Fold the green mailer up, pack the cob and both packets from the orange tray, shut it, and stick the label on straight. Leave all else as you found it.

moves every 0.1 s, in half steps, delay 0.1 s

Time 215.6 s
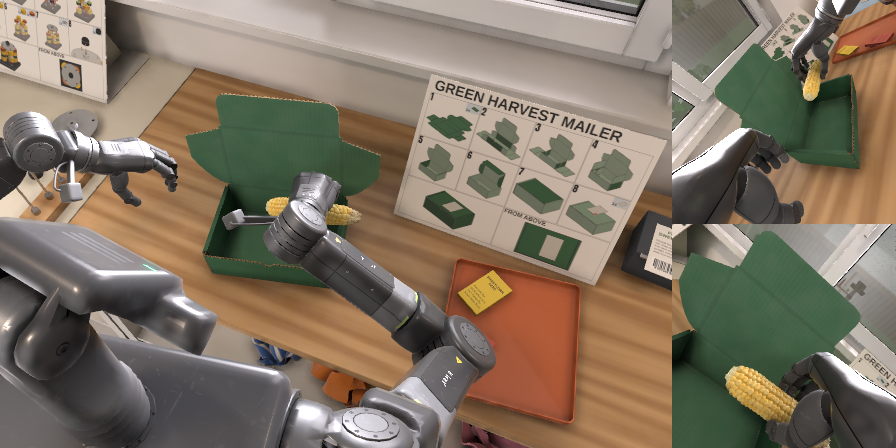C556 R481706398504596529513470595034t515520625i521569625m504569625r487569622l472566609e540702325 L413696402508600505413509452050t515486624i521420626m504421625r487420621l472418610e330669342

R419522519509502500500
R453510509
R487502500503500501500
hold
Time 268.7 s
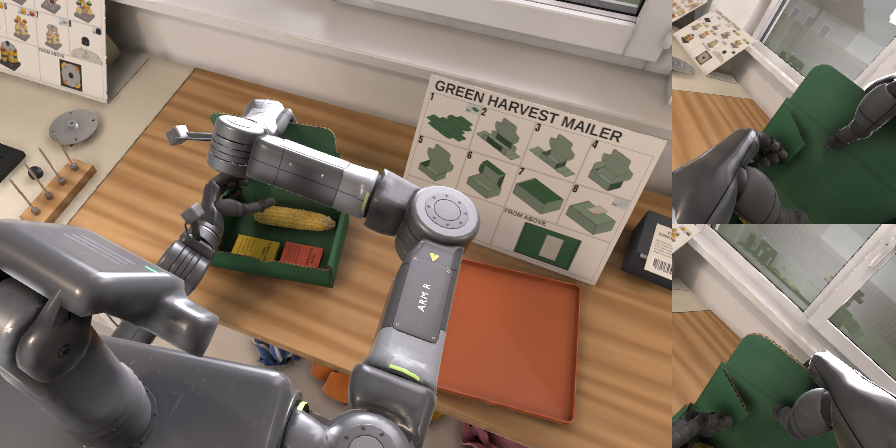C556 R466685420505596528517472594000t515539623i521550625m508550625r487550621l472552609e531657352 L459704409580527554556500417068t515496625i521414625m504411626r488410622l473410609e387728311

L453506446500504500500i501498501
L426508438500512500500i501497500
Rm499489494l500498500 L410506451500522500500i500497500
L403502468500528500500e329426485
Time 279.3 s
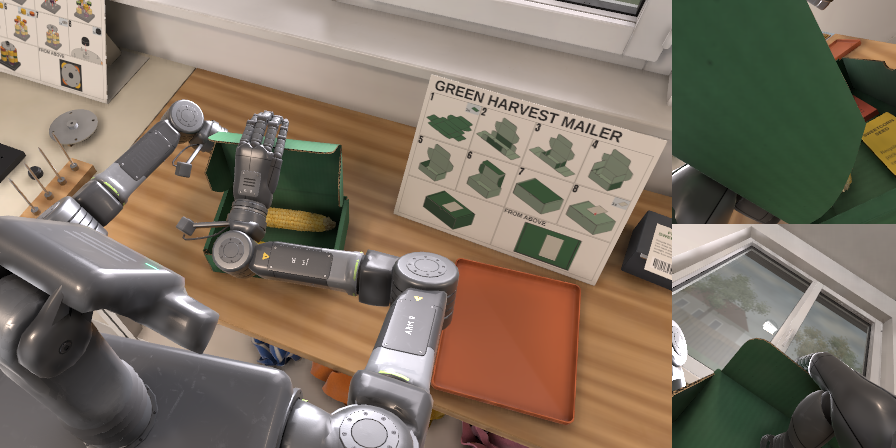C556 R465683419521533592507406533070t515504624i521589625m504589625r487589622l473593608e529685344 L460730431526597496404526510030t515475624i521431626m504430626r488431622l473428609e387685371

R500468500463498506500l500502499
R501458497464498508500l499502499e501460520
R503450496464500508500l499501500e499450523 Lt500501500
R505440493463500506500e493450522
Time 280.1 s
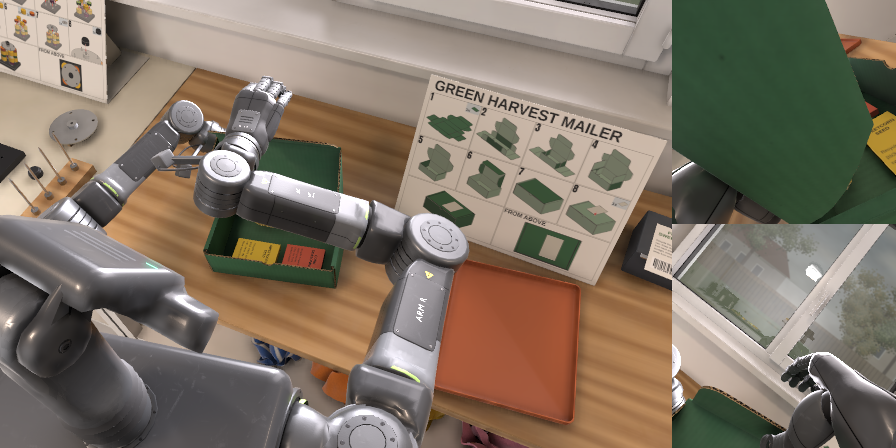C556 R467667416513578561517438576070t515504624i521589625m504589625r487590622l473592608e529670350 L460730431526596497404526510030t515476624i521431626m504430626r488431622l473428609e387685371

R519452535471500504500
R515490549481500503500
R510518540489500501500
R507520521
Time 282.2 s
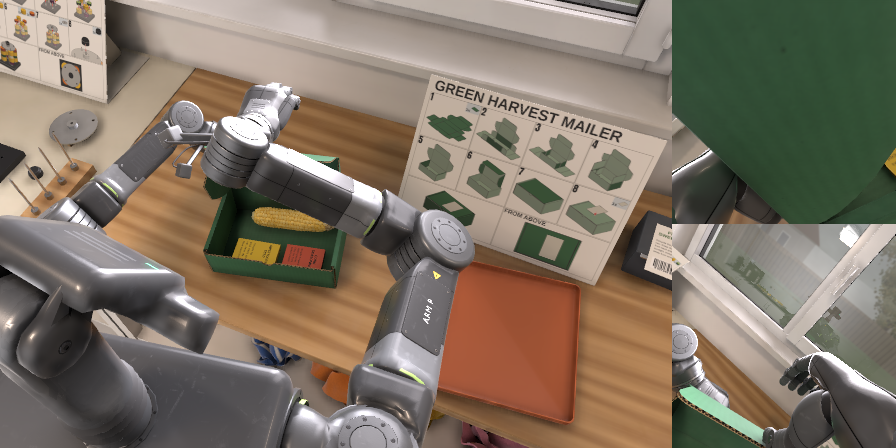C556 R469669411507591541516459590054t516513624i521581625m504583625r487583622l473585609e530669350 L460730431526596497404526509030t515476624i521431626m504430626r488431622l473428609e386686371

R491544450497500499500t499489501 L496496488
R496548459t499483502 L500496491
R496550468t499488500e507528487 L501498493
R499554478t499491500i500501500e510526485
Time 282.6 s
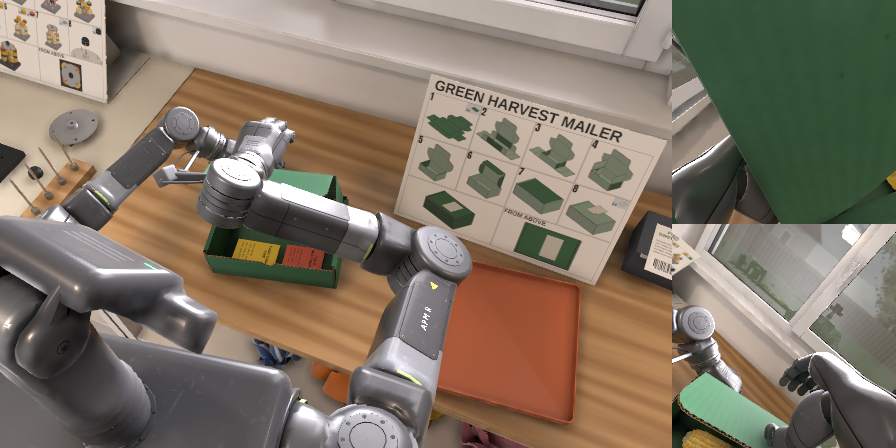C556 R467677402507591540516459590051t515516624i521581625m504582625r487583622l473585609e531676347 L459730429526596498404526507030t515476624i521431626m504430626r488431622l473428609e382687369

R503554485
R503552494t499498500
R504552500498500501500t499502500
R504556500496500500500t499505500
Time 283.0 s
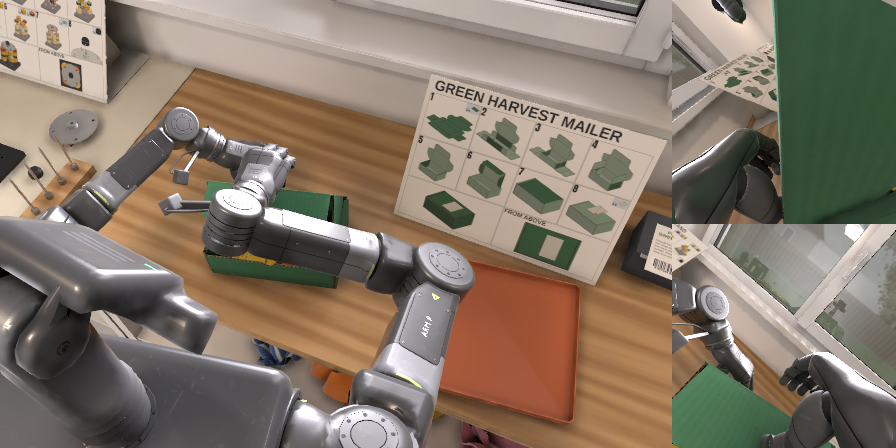C556 R466689397506592539516460590064t516503624i521582625m504582625r487583622l473585609e532682344 L459730428526596498404526507030t514476624i521430626m504430626r488431622l473428609e382687369

R504556495496500500500t498508500
R502550487508500498500t498509500 Lt501500500i500501500
R501542481523500497500t498509500e513524482
R501538477529500496500t498508500e515522481 Lt502500500
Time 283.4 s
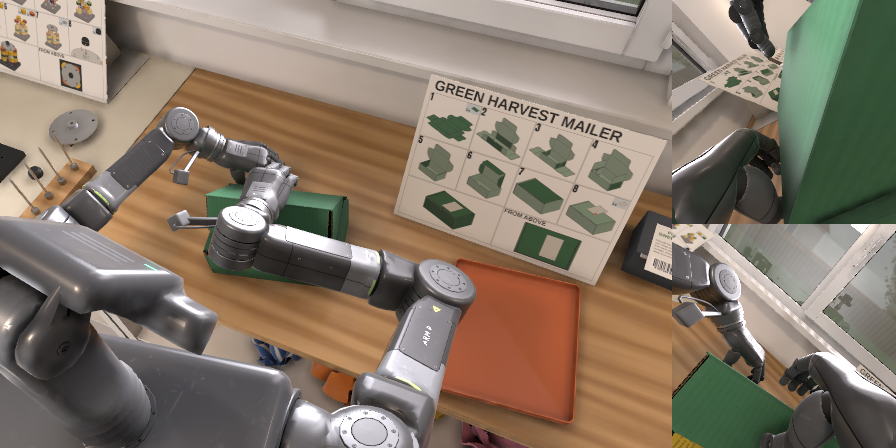C556 R466699396506593537516463591062t516505624i521582625m504582625r487583622l473585609e534688340 L459730428526596498404526507030t514476624i521430626m504430626r488431622l473428609e382687369

R502534478528500496500t498507501 L501498497i500500499
R502520487519500497500t498506501
R503508496
Lt501499500
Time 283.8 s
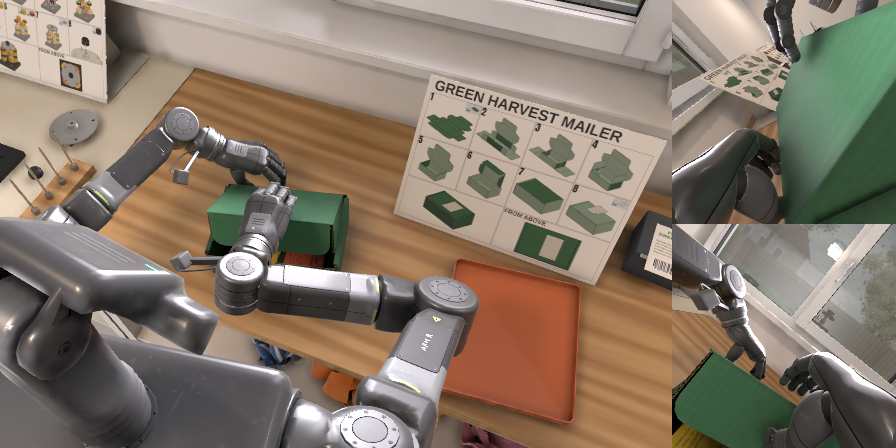C556 R466706392509584553514446583055t514512625i521582625m504582625r487583622l473585609e536692336 L459730428526596498404526507030t515476624i521432625m504430626r488431622l473428609e382688369

Rt500504500 Li500499501
R503502501504500498500
R504514495512498498500t500503500 Lt501500500
R506526490523494497500t501503500
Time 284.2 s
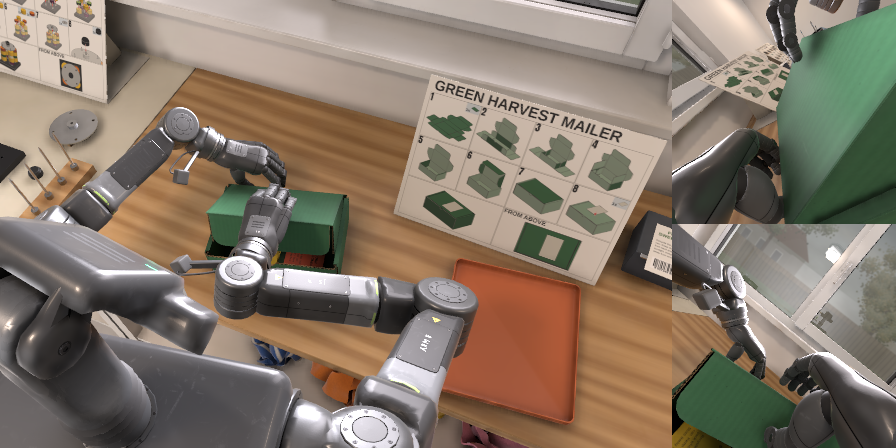C556 R466707392509583555514444582054t514513625i521582625m504582625r487583622l473585609e536692336 L459730428526596498404526507030t515475624i521431625m504430626r488431622l473428609e382688369

R506530486529496496500
R502526483529498496500t500502499
R500522484528500496500e500514487
R499520482523500497500t499500500e499512489 Li501499500
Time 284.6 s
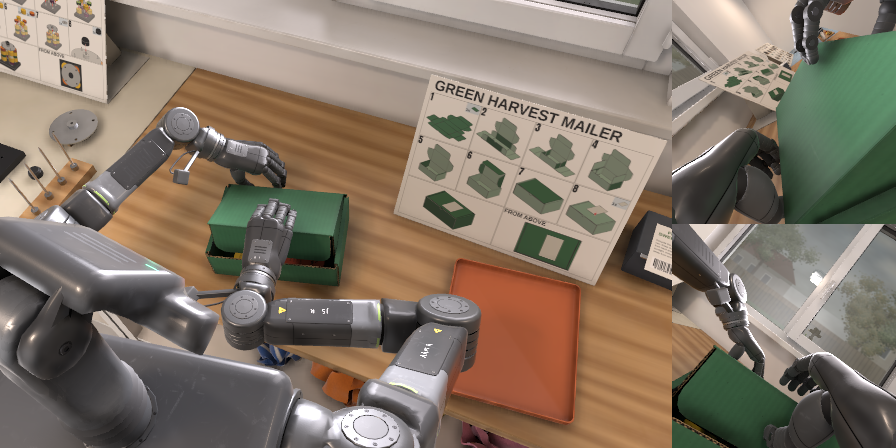C556 R466712389510571570510430570053t515514624i521582625m504582625r487583622l473585609e538696332 L459730428526596498404526506030t515476624i520431625m504430626r488431622l473428609e382688369

R499510482504500500500t499499500e499506494
R499504485485500501500e500502500
R501498490472500504500t499498500e500496504
R501498493470500503500t500498500 Lt499500500
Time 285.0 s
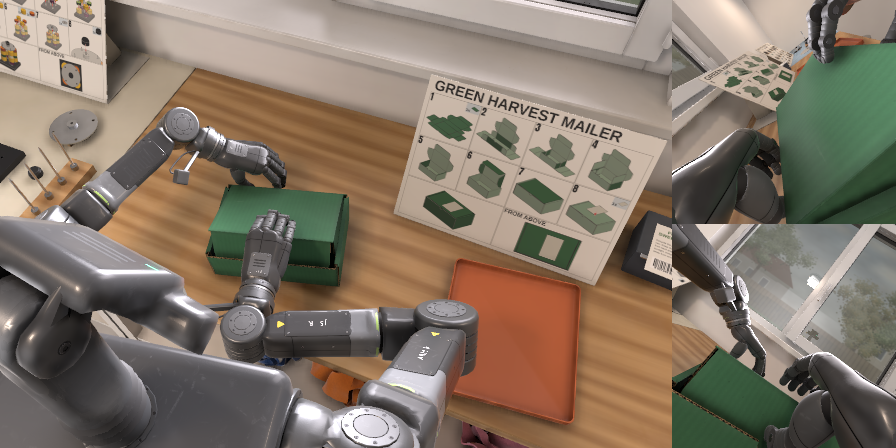C556 R465714385510572569510431571054t515513624i521582625m504582625r487583622l473585609e537698331 L459730428526596498404526507030t516476624i521430625m504430626r488431622l473428609e382687369

R501496493468500504500 Lt499500500
R500500491468500504500
R499506489468500504500
R499514489470500503500
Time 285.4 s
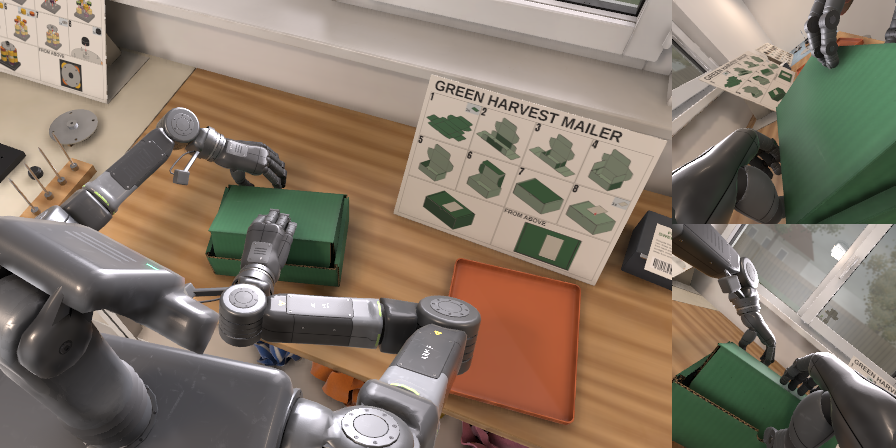C556 R465715383507586550512450586056t515512624i521583625m504583625r487583622l473585609e537697331 L459730428526596498404526507030t515476624i521430625m504430626r488431622l473428609e382688369

R499518489474500503500e498500501
R500522491477500503500i500498500m500498500 Li500501500
R501522493480500504500m500497500
R502522495483500502500m500496500
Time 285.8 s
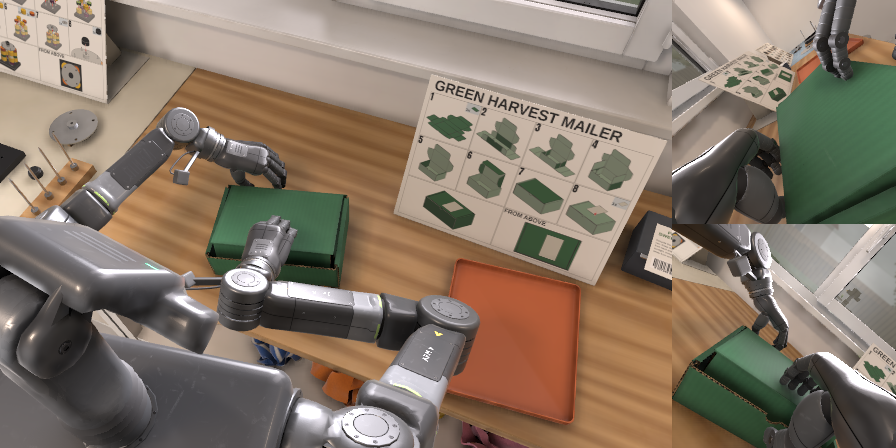C556 R465719381504594533513467593057t515512624i521582625m504585625r487583622l473585609e536698332 L459730428526596498404526507030t515476624i521431625m504430626r488431622l473428609e382688369

R501518497
R499514498i500501500m500496500 L496494500501498502500
L472482515500496500500
R501498497 L444466530500494500500
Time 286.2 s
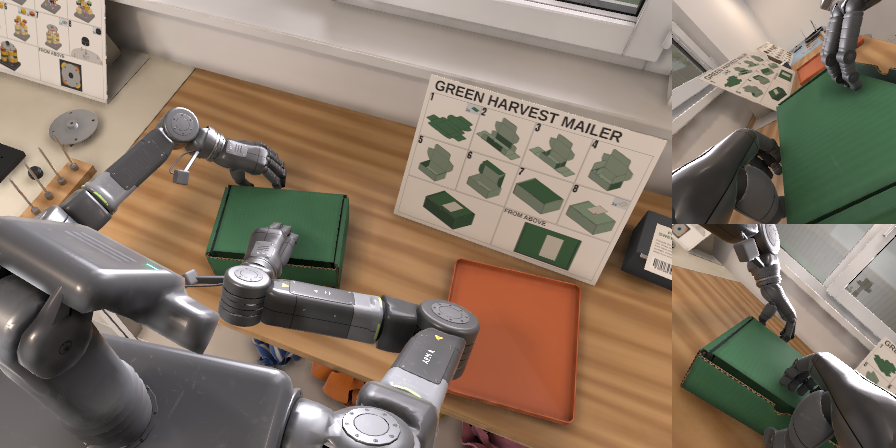C556 R465723381504596528513472595055t515512624i521582625m504582625r487583622l473585609e536699330 L458730428526597498404526506030t515476624i521431625m504430626r488431622l473428609e382688369

R500480500 L425448529
R500456504 L418438517
R509434509511500499500m500501500e503472523 L417430506
R524428514520500499500m500502500e521466518 L420428500500498500500
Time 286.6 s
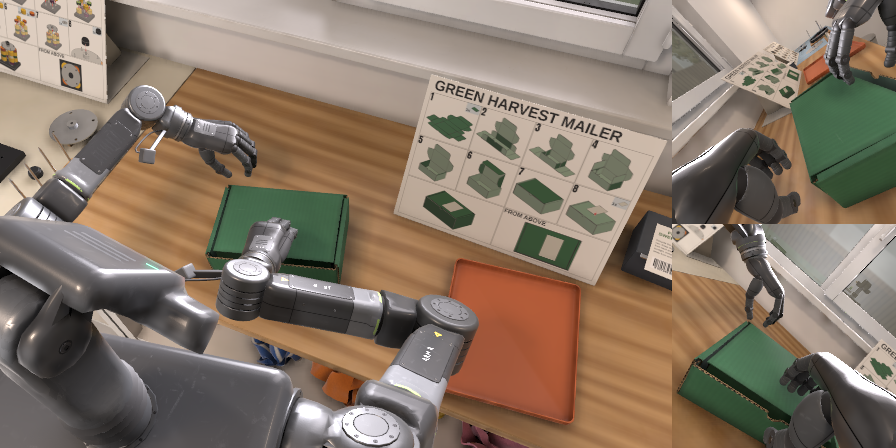C556 R465718381504596528513472595055t515512624i521583625m504580625r487583622l473585609e536698332 L442719434526597499404526503030t515476624i521431625m504430626r488431622l473428609e375683370

R554444528526500497500e552468495 L421430493501496502500
R580466534529500496500e580472471 L421436484499492503500
R598474522532502496500e593476450 L426446467498482508500
R602474500532504496500e592480439 L436454453497472511500
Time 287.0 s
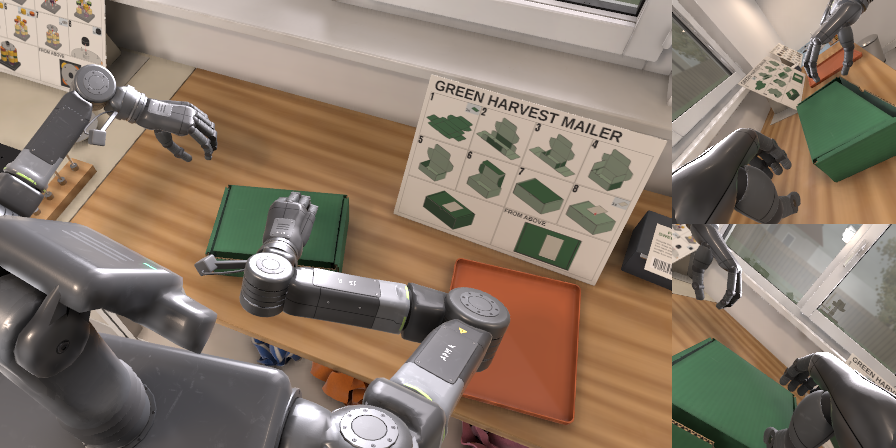C556 R475708387506590544512456589055t515512624i521583625m504582625r487583622l473585609e546691331 L427707433525597500403525500030t515476624i521431625m504430626r488431622l473428609e361678367

R599472474530508497500e583484430 L448462446498466513500
R589474459526512497500e568486432 L462470446498464513500
R556482470517510498500 L472478447498464513500
R523494488 L476484452495468512500
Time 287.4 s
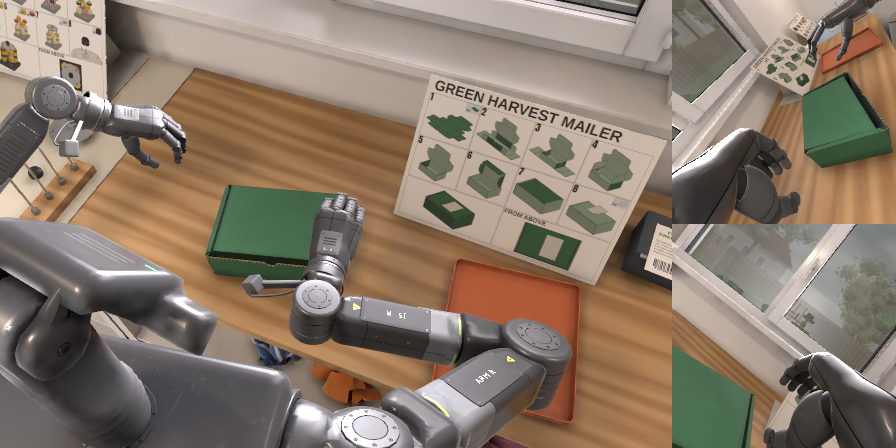C556 R497701383512577563516436575055t515512624i521583625m504582625r487583622l473585609e563688317 L414698422515599504405515474030t515476624i521431625m504430626r488431622l473428609e343674356

L486492469497480506500
hold
hold
hold
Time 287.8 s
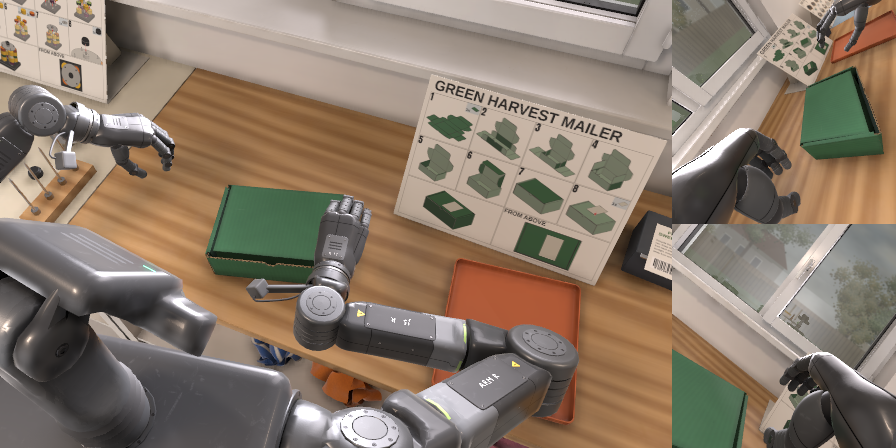C556 R498701382513576563516435574055t515512624i521583625m504582625r487583622l473585609e564687314 L410697417510599504408511462030t515476624i521431625m504430626r488431622l473428609e336671350

L502498499 B499499500
B495493500
B488482501
B479469501
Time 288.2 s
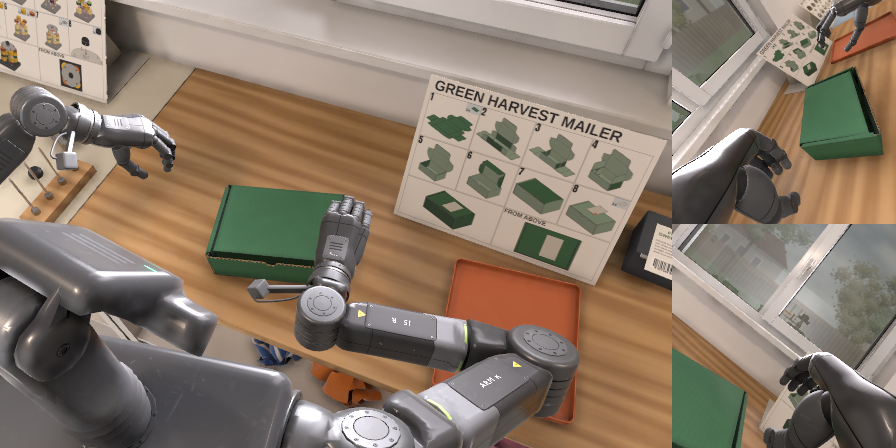C556 R499701381514577563516436575055t515512624i521583625m504582625r487583622l473585609e565687314 L411698416511599504408511462030t515476624i521431625m504430626r488431622l473428609e337671349

B472459501
L507492492501500502500 B467452501
B467452501
B469455501
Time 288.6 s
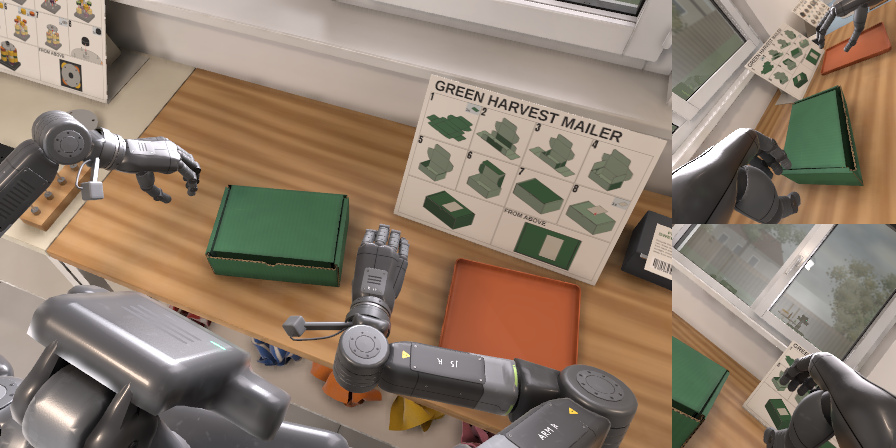C556 R515701365513576563516435574055t515512624i521583625m504582625r487583622l473585609e579687299 L427696399510599504408511462030t515476624i521431625m504430626r488431622l473428609e350670335

B473461501
B480471501
B489484501
hold
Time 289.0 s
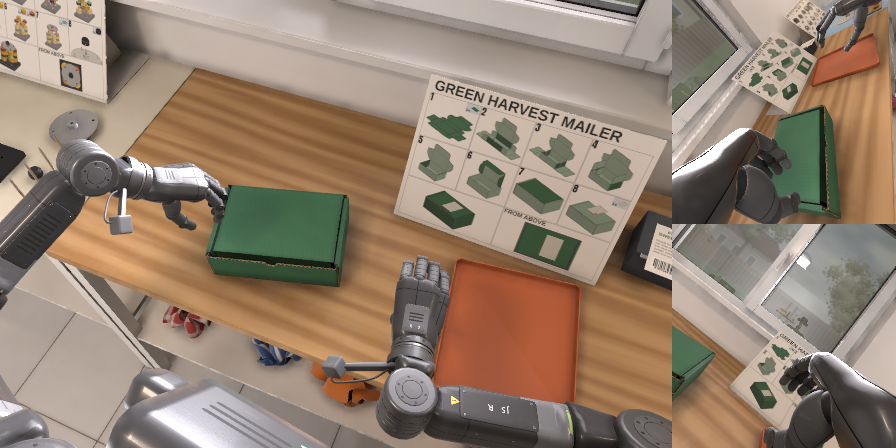C556 R527701351513576564516435574055t515512624i521583625m504582625r487583622l473585609e592687286 L439696386510599505408511462030t515476624i521431625m504430626r488431622l473428609e364671320

hold
hold
hold
hold
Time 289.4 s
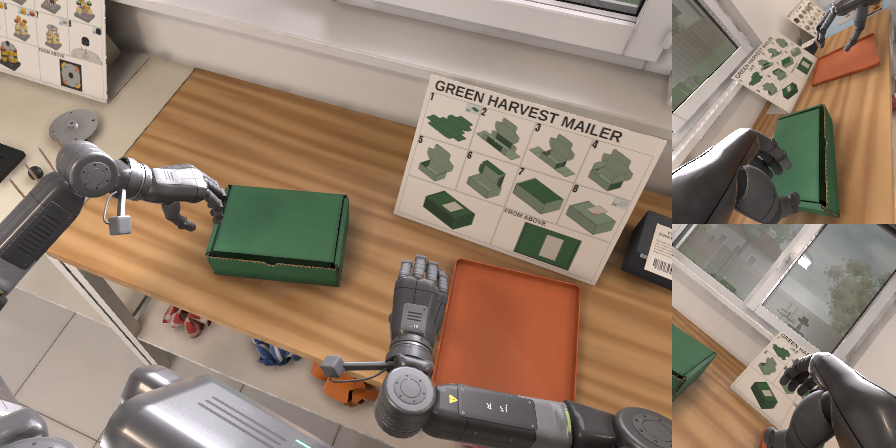C556 R526701353513576563516436575055t515512624i521583625m504582625r487583622l473585609e593687285 L438697387510599504408511462030t515476624i521431625m504430626r488431622l473428609e364671319

hold
hold
hold
hold
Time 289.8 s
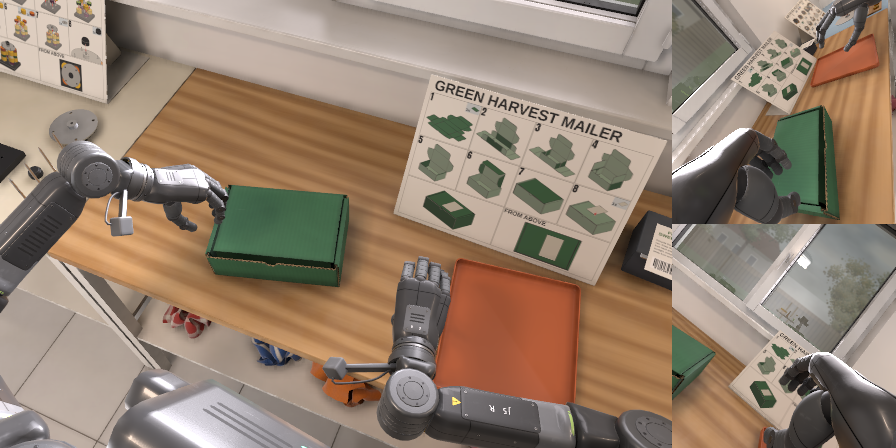C556 R526701352513576563516435575055t515512624i521583625m504582625r487583622l473585609e593687285 L439697386510599504408511462030t515476624i521431625m504430626r488431622l473428609e365671319

R546500496506506499500t500506500i500494500m500494500r500494500l500494500 L475498520t500503500i500497500m500497500r500497500l500497500
R588502492512510496500t500511500i500489500m500489500r500489500l500488500 L449496541
R612500489514512497500t500512500i500488500m500489500r500488500l500489500e567458417 L437494552i500497500
R611496487512512498500t501509499i500496499m500498499r500495500l500496500e559450419 L439496552
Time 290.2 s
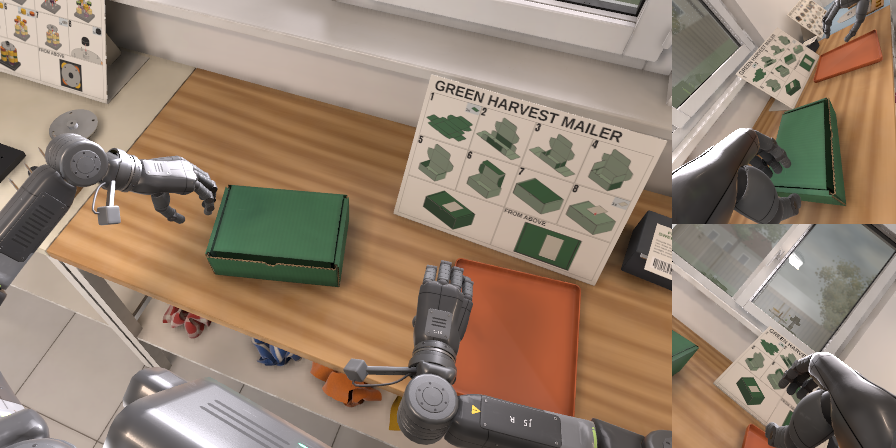C556 R538701351517573566518431571040t515519624i521575625m504574625r487575622l473576609e599685278 L432697392510599504408511462035t515478624i521429625m504428626r488428622l473425609e365670319

R610496489512512498500t500499500i500499500m500499500r500498500l500499500e552450418 L436498554500498500500
R606498491512512496500t500501500i500498500m500498500r500498500l500499500e541450424 L439498548
R607500493512512496500t501511498i500492499m500495499r500498500 L461498530
R608500495512510496500t500500501i500499500m500499500 L487496509501500502500
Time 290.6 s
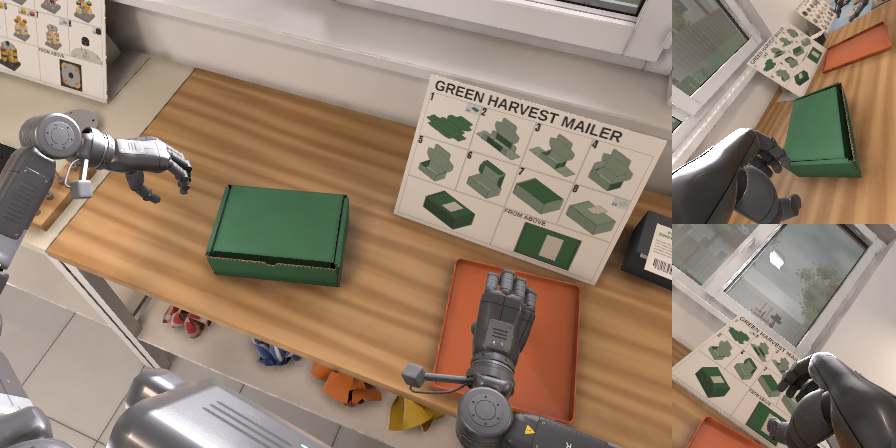C556 R561701349525566571522425563032t515523624i521570625m504571625r487570622l473573609e609674260 L419697403511599504409511461036t515478624i521428625m504428626r488428622l473425609e368669323

R610502494512510496500t500505499i500498500m500498500
R610500494510510497500t499495501i500503501m500500501
R607502502507508496500
R609502510507508496500m500501500
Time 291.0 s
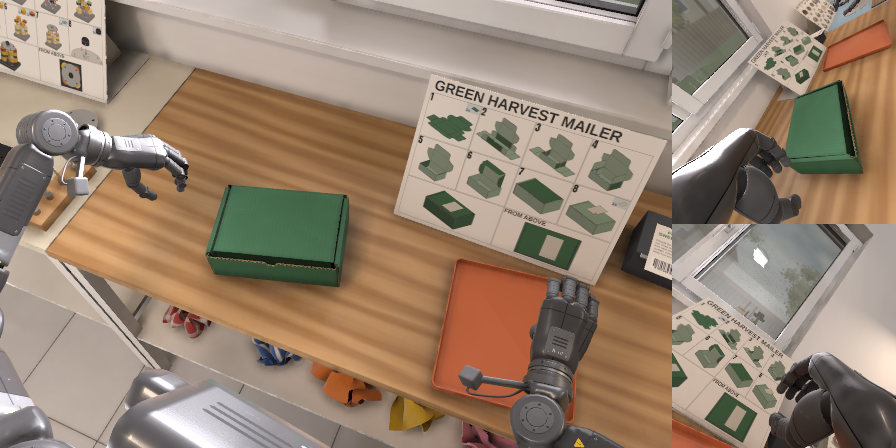C556 R581701348531561573524421556025t515528624i521568625m504569625r487570622l473572609e614665246 L418697404510599504408511461036t515478624i521428625m504428626r488428622l473425609e369669324

R608504515505506497500
R608504520505506497500
R607506523505506497500
R607510523506506499500
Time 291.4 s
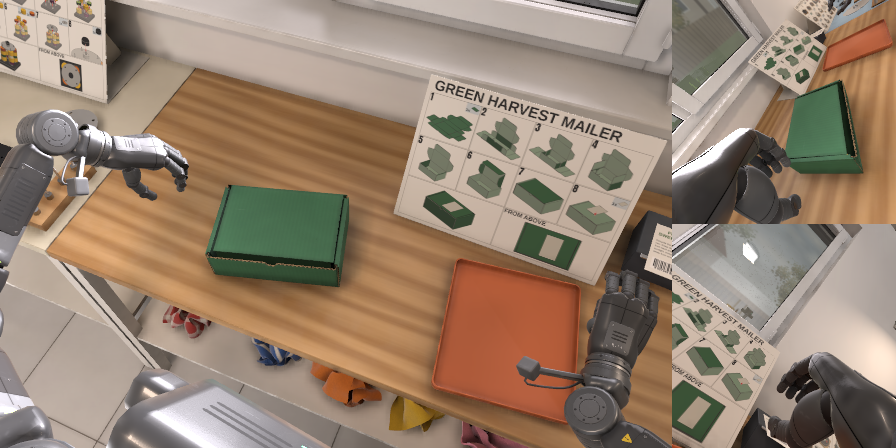C556 R608702351536557574525418551030t515524624i521570625m504569625r487570622l473572609e615659240 L418697404510599504408511461036t515478624i521428625m504428626r488428622l473425609e369669324

R606514525505506497500
R603522527505506497500e499512523
R596532528505506497500
R586542525507506496500
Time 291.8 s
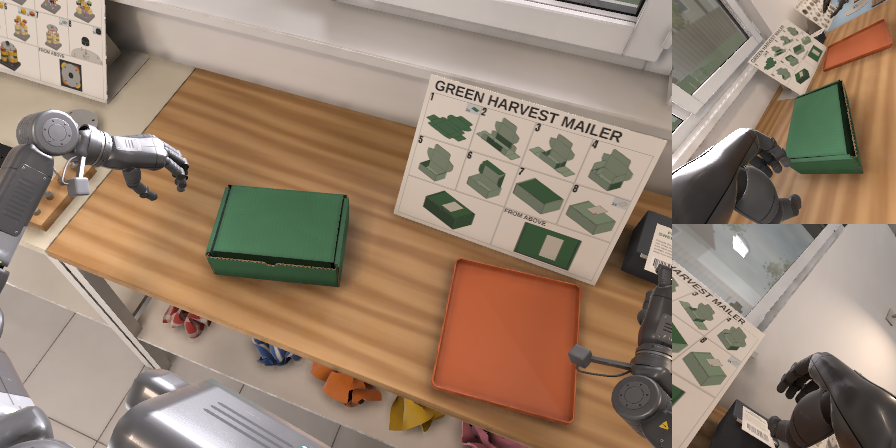C556 R630706356540553575525415547030t515524624i521570625m504570625r487570622l473572609e615660242 L419697404510599504408511461036t515478624i521428625m504428626r488428622l473425609e369669324

R551560511507504496500
R515564499507502496500
R495542496
hold
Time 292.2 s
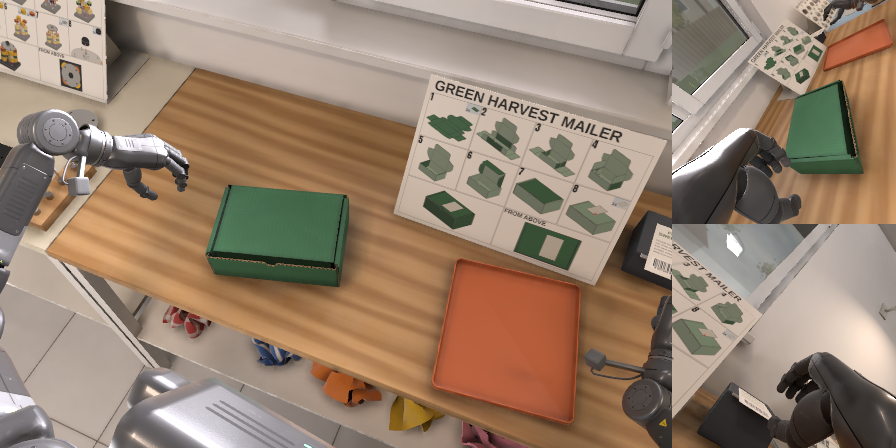C556 R640717358542549576524413543030t515524624i521570625m504570625r487570622l473572609e613668249 L419697404510599504408511461036t515478624i521428625m504428626r488428622l473425609e369669324

R496498497
hold
R499498498
hold
L497498499
R498496501 L496498500
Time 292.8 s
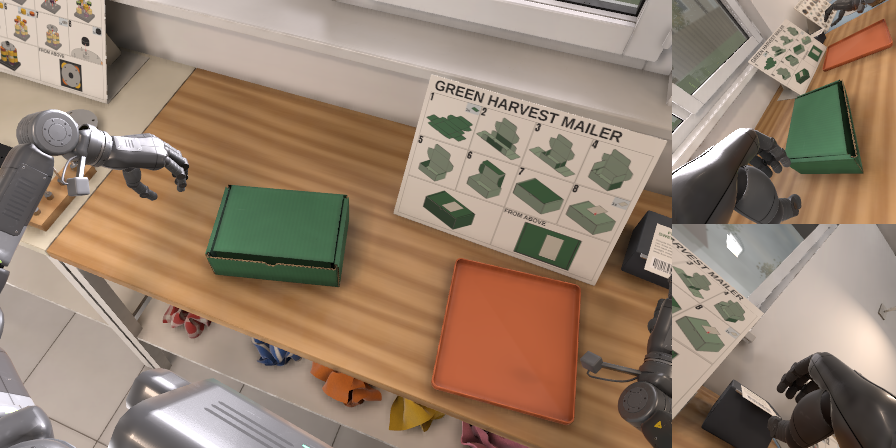C556 R640719358543549576524413542030t515524624i521570625m504570625r487570622l473572609e612669250 L419697404510599504408511461036t515478624i521428625m504428626r488428622l473425609e369669324

hold
hold
hold
R509518522502500499500
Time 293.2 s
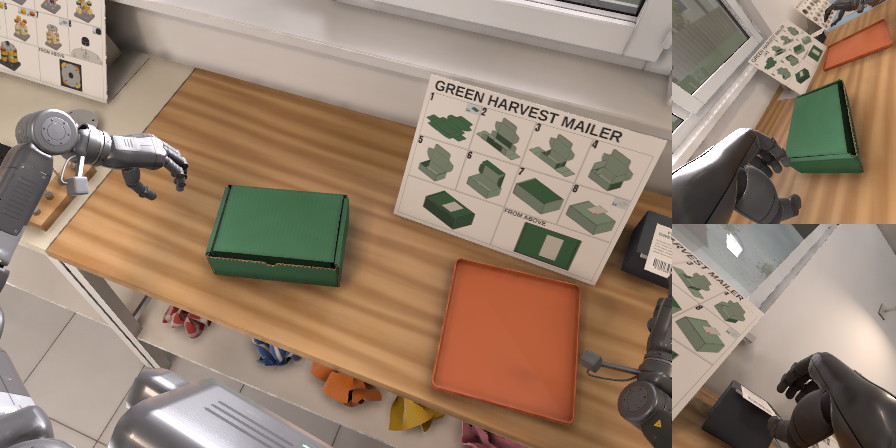C556 R639719358543549576524413542030t515524624i521570625m504570625r487570622l473572609e612669250 L418697404510599504408511461036t515478624i521428625m504428626r488428622l473425609e369669324

R520534546504500498500
R522530554
R522512545502502499500
R517500532
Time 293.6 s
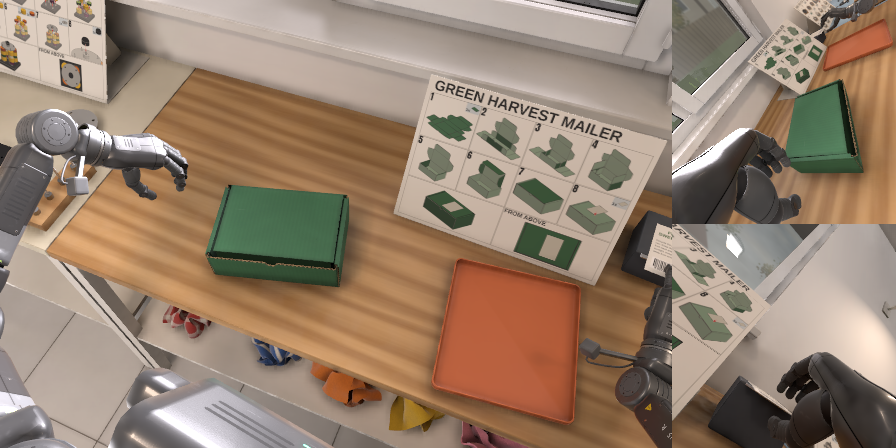C556 R644724367543547577523412541030t515524624i521570625m504570625r487570622l473572609e609676258 L418697404510599504408511461036t515478624i521428625m504428626r488428622l473425609e369669324

R511498521
R507496510
hold
hold
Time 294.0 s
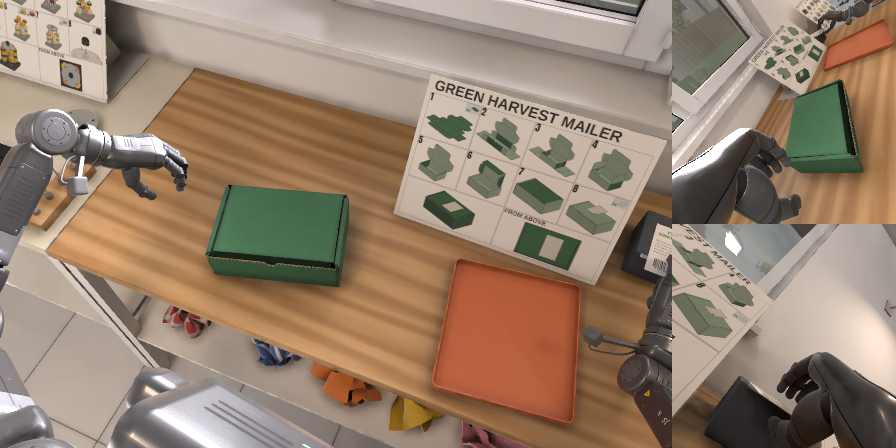C556 R646725371544547577523412540030t515524624i521570625m504570625r487570622l473572609e607679263 L418697404510599504408511461036t515478624i521428625m504428626r488428622l473425609e369669324

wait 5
Rt500505500i500495500m500496500r500495500l500495500
hold
Ri500494500m500495500r500495500l500495500
Rt500504500i500495500m500495500r500495500l500495500
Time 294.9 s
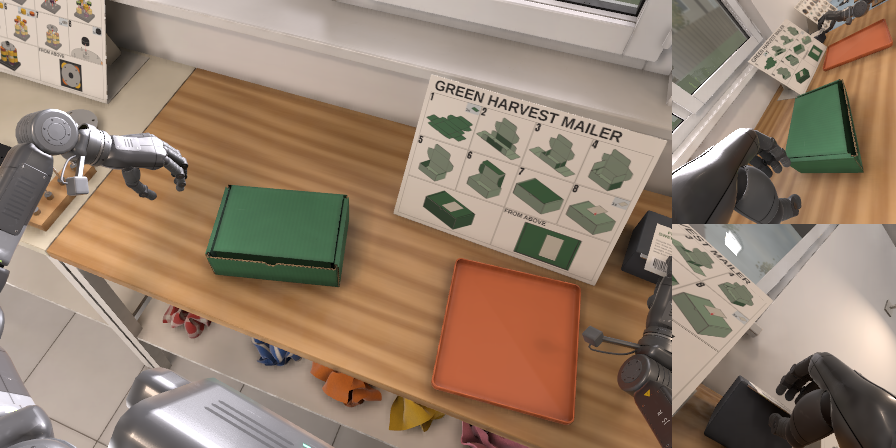C556 R646725371544547577523412540022t515528624i521565625m504566625r487565622l473568609e607679263 L418697404510599504408511461036t515478624i521428625m504428626r488428622l473425609e369669324

Ri500495500m500495500r500495500l500495500
Rt500504500i500494500m500495500r500494500l500495500
Rt500504500i500494500m500495500r500494500l500495500
Rt500504500i500494500m500495500r500494500l500495500
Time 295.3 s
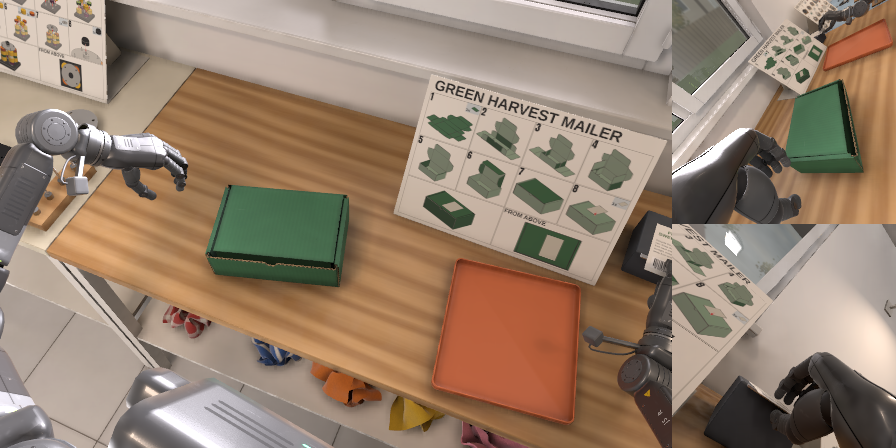C556 R646725371544547577523412540012t515532624i521559626m504560625r487559622l472562609e607679263 L418697404510599504408511461036t515478624i521428625m504428626r488428622l473425609e369669324

Rt500504500i500494500m500495500r500494500l500495500
Rt500504500i500494500m500495500r500495500l500495500
Rt500504500i500498499m500495500l500495500
Rt500501500i500497499m500500499r500497500l500495500
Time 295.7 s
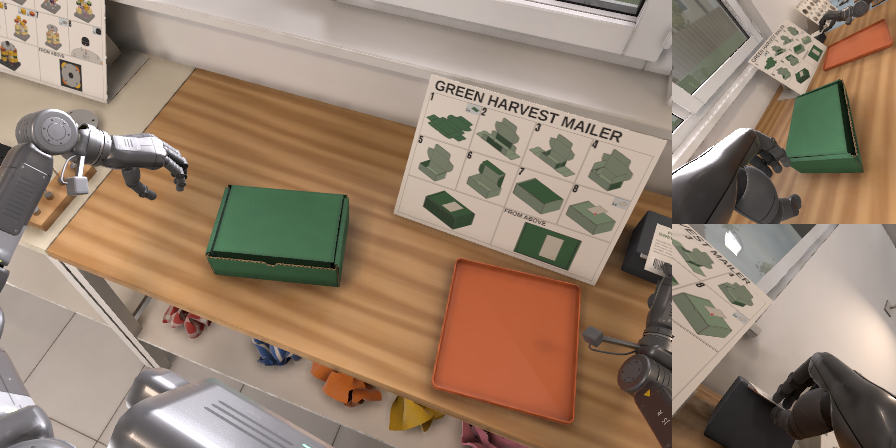C556 R646724371544547577523412540002t515536625i521553626m504554625r487552622l472555609e607678263 L418697404510599504408511461036t515478624i521428625m504428626r488428622l473425609e369669324

Rt501509497i499493498m500499499r500496500l500495500
Rt502517493i499489496m500497498r501497499
Rt503521491i499487494m501495498r501495498
Ri499487494r501494497
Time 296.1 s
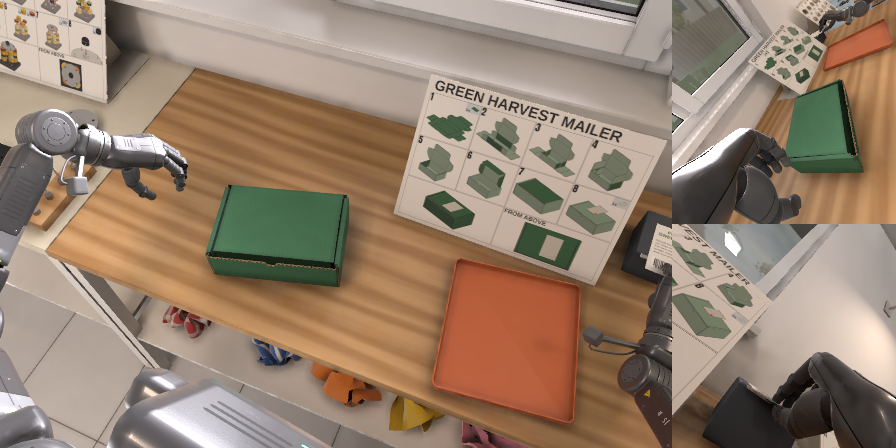C556 R646724371544546577523411540000t515538624i521552626m504553625r487551623l472550609e607678263 L418697404510599504408511461036t515478624i521428625m504428626r488428622l473425609e369669324

Ri498486495m500495498l501499500
Rt502518493m500495498
hold
hold
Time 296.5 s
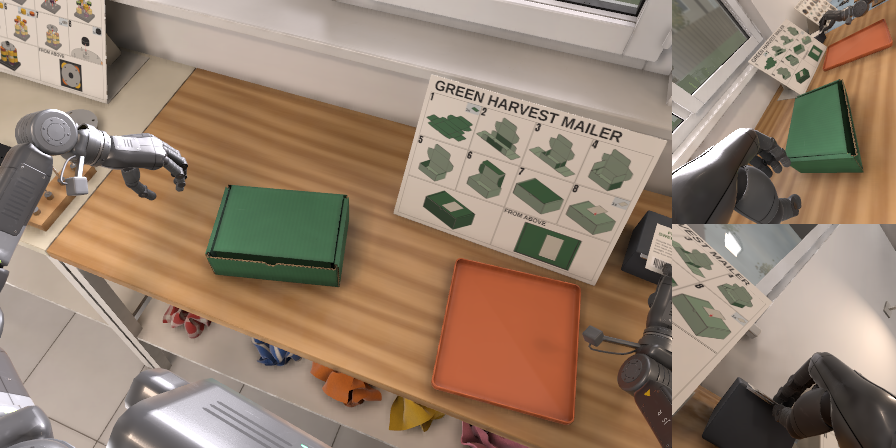C556 R646724371544546577523411540000t515539623i520551626m504552625r487550622l473549609e607678263 L418697404510599504408511461036t515478624i521428625m504428626r488428622l473425609e369669324

hold
R501482497
R500458496
R497426490e524452469
R491402482e529438456
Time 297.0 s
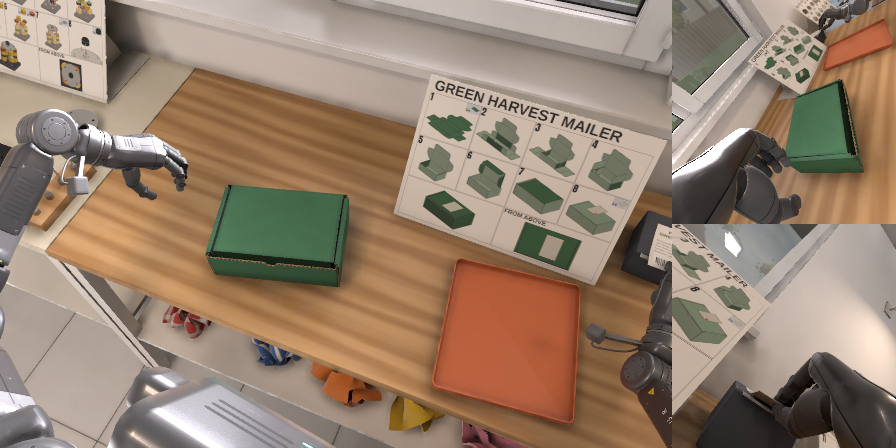C556 R646720372544546577523411540000t515540623i520550625m504551624r487547621l473549609e609676261 L418697404510599504408511461036t515478624i521428625m504428626r488428622l473425609e369669324

R488392473e527436448
R480400466
R452420460500498500500
R418448455500496500500
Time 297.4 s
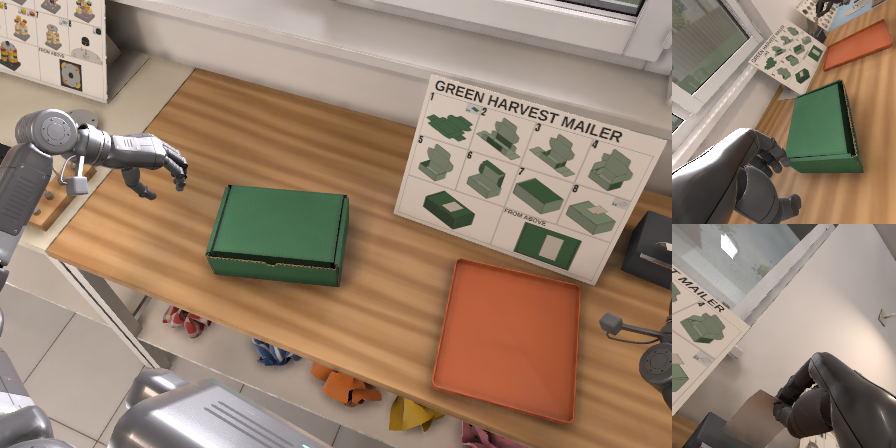C556 R644700366544547577523412540000t514540623i520550625m504552625r488545620l473549609e614663250 L418697404510599504408511461036t515478624i521428625m504428626r488428622l473425609e369669324

R397470459500496500500
R390480468500494500500
R389488475500494500500 L499498498
R391490478502494499500
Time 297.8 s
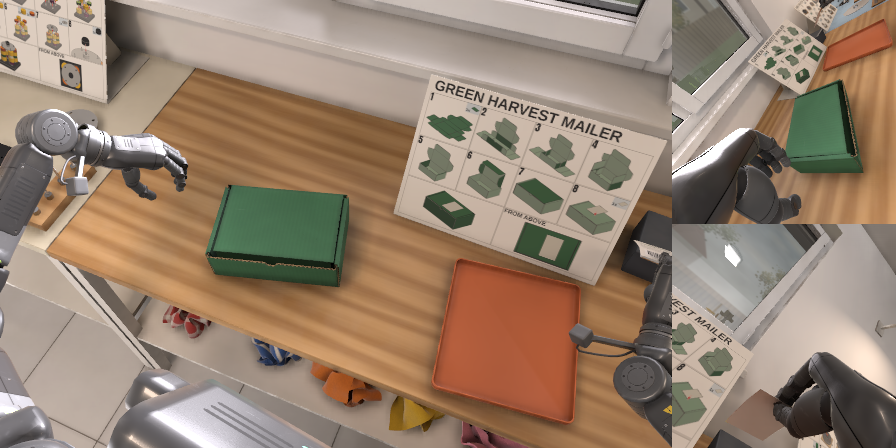C556 R624692359542547578522412542000t514540623i520550625m504552625r488545620l473549609e615658242 L418697404510599504408511461036t515478624i521428625m504428626r488428622l473425609e369669324

R389492482502494499500
R387492487500494500500
R387494492501494502500e495526537
R387496496501494502500
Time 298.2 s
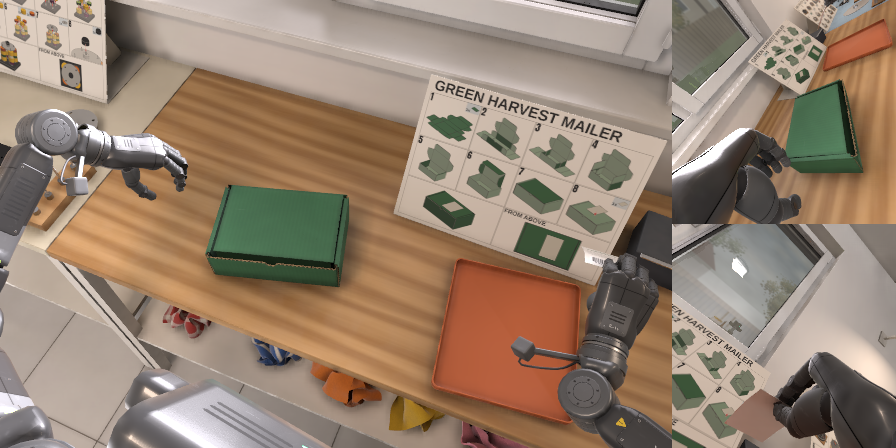C556 R603691356539547579520412542000t514540623i520550625m504552625r488545620l473549609e614661244 L418697404510599504408511461036t515478624i521428625m504428626r488428622l473425609e369669324

R389498500500494500500
R388502503500494500500
R391500508500492500500e475550568
R389498513500492500500e467552574
